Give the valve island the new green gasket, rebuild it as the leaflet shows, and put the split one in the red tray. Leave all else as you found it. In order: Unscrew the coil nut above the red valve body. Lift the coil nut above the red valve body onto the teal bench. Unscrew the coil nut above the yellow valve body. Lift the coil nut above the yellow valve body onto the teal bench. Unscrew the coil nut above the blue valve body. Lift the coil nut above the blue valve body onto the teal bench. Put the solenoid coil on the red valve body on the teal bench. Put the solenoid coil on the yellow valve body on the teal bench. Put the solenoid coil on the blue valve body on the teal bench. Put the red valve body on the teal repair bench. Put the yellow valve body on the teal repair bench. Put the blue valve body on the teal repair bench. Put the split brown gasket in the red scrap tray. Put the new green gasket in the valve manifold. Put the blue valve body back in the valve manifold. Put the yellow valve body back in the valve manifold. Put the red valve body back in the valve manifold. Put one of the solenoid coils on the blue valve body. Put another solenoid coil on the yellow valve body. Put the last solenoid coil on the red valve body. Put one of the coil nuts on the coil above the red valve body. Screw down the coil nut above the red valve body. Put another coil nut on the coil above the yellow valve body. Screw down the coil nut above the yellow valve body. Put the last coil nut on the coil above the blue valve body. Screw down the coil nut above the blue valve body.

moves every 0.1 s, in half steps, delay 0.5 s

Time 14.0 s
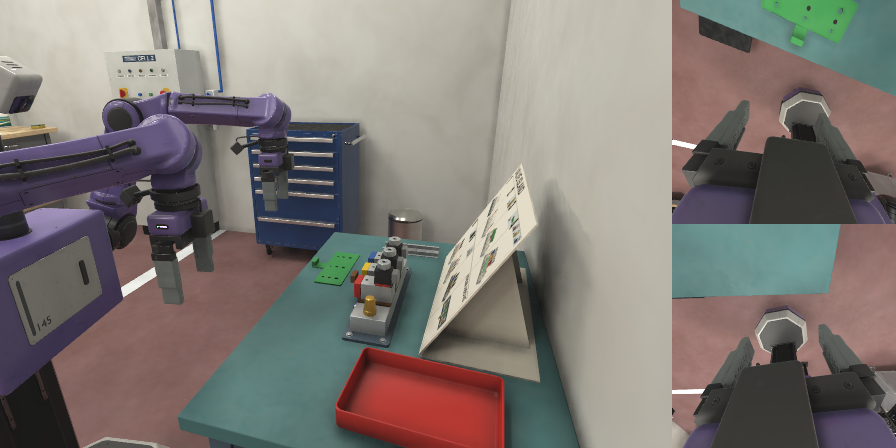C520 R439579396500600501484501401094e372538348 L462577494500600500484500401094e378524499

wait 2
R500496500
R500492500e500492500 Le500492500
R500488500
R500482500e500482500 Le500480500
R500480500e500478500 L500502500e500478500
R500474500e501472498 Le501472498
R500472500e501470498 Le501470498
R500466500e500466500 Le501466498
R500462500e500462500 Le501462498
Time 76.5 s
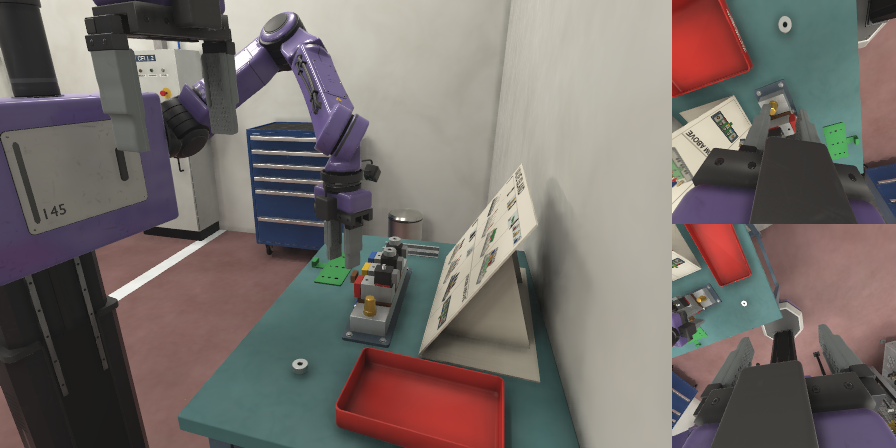C520 R464515345501600501452501412094e384473322 L503578415499600500449500586038e475487486

L554498572500608500500
L552504571501604498500e494550547
L549516564501590498500
L541528553501574498500
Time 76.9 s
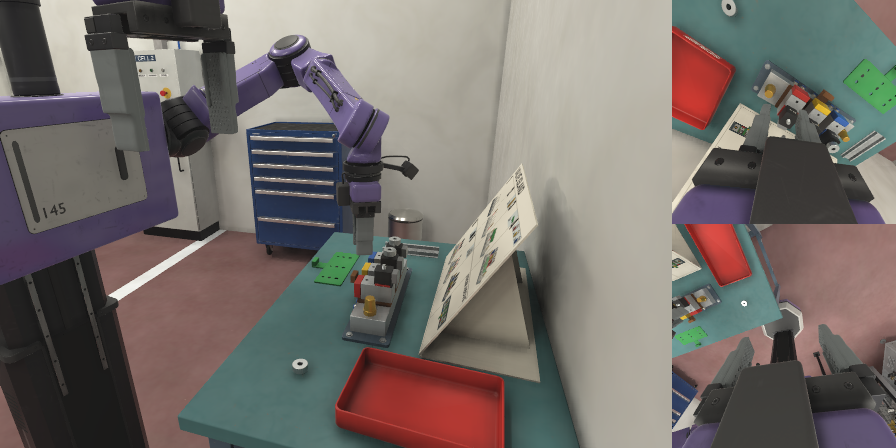C520 R464514345501600501452501412094e384473322 L512578426500600500501500600038e477494495

L531540535500546500500
L517544519500524500500
L507544508
L503540504
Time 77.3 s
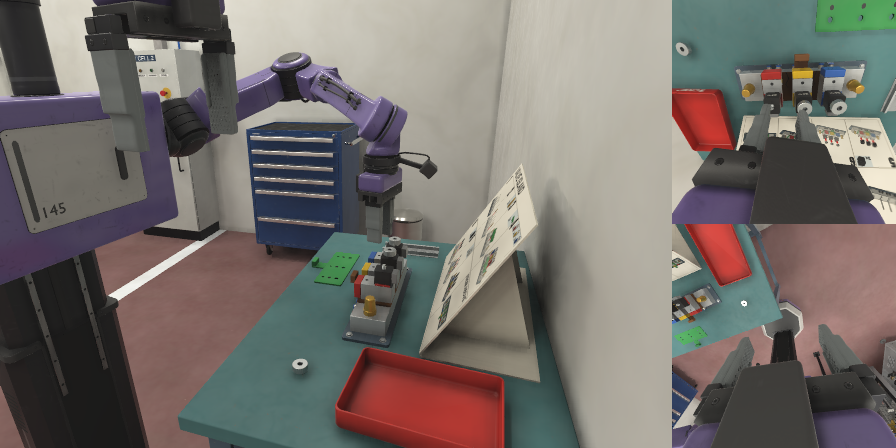C520 R464515345501600501452501412094e384473322 L522578438500600500563500577038e476505506

L502530501
L500522500
L500512500
hold
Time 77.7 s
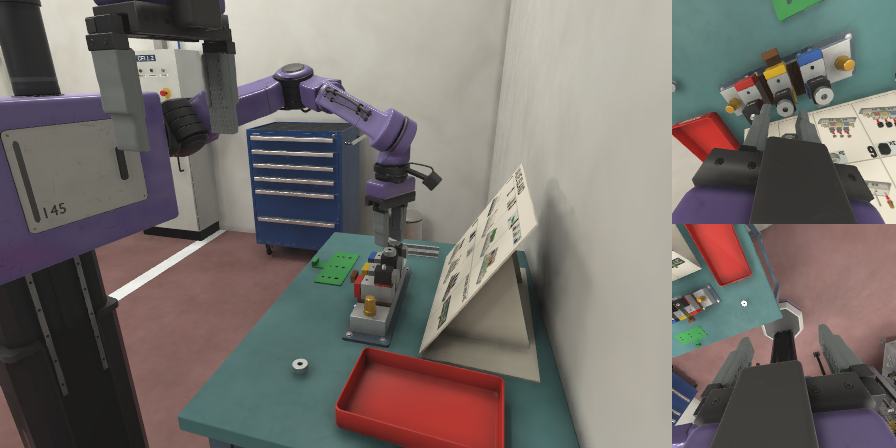C520 R464514345501600501452501412094e384473322 L526585443500600500578500563038e476509508

hold
hold
L500500500500500500493
hold
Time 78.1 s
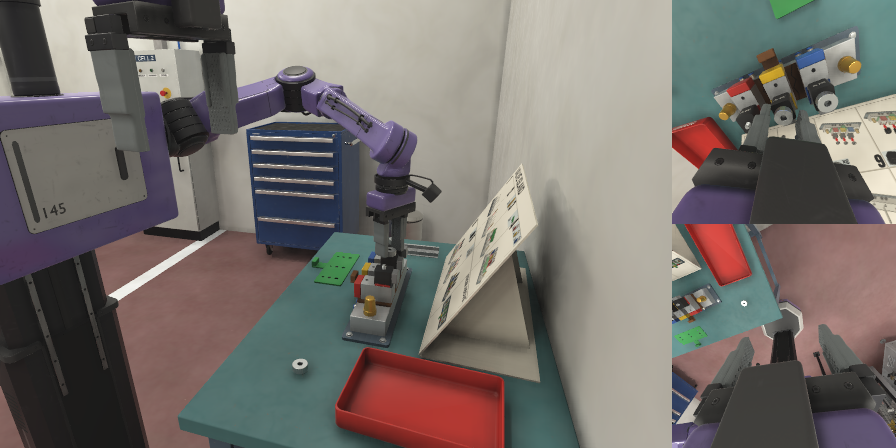C520 R464514345501600501452501412094e384473322 L526589443500600500578500563038e477510507

L500500500500500500493
hold
L500500500500500500493
hold
hold
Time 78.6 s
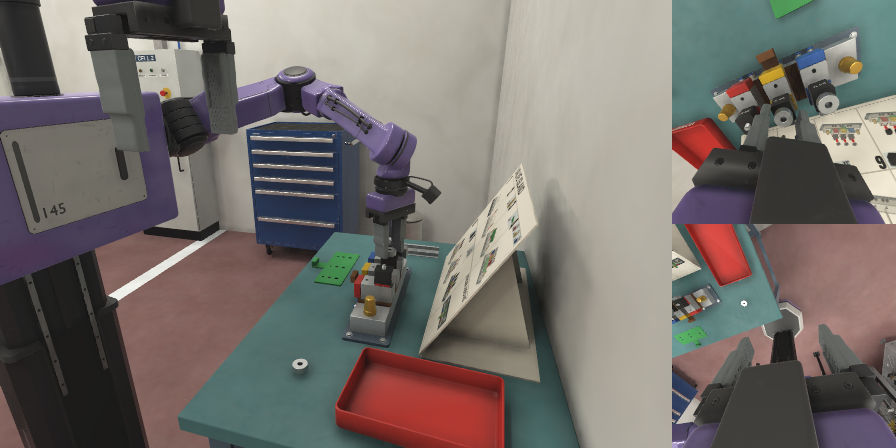C520 R464515345501600501452501412094e384473322 L526589443500600500578500563031e477510507

hold
L500498500500484500500
L500496500500464500500
L500496500500426500500e500492496
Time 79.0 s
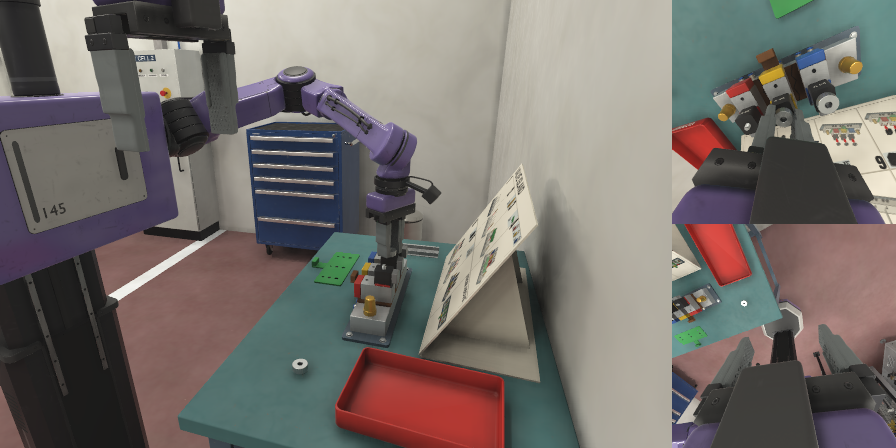C520 R464514345501600501452501412094e384473322 L526589443500600500578500563025e477510507

L500496500500394500500
L500496500500372500500
L502496501500362500500
L502496501500358500500e499472486
L502496501500358500500
L502496501500358500500
